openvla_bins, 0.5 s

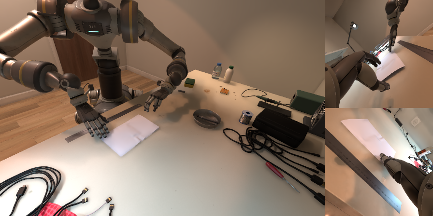R -296 81 653, -15 78 60, 80 46 -39, 23, tips 46 87 62, 22 120 82, 4 125 89, -15 123 80, -34 103 71. L -54 7 716, -36 92 14, 47 4 88, 57, tips 13 -5 104, 20 -74 106, 5 -74 105, -8 -34 56, -18 -33 50. Camera 1202, 7 -83 -56

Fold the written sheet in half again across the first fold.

149 103 152 130 103 112 78 128 128 128 128 128 128 127 131 125 128 128 128 128 128 128 128 128 128 128 128 128 179 128 128 128 128 128 128 128 128 128 128 128 128 128 128 128
